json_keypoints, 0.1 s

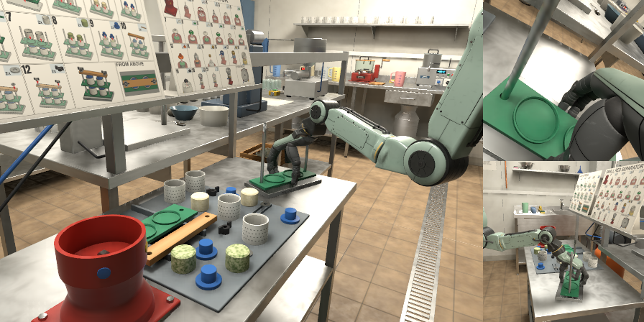R 487 -389 37, 2 1 -100, 75 -66 1, 75, tips 19 6 148, 31 100 150, 8 100 150, -13 51 67. Base. Camera 424 715 442, 17 -93 -31, -98 -19 4
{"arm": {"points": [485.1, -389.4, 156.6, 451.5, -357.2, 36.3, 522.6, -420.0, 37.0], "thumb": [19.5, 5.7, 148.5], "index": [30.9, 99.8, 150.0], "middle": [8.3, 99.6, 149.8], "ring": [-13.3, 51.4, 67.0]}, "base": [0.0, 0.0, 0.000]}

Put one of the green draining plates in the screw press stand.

{"arm": {"points": [485.2, -389.7, 157.5, 451.1, -356.9, 37.3, 523.0, -420.3, 37.8], "thumb": [19.6, 5.4, 148.6], "index": [30.9, 100.7, 150.0], "middle": [8.3, 100.6, 149.7], "ring": [-13.3, 50.5, 67.5]}}
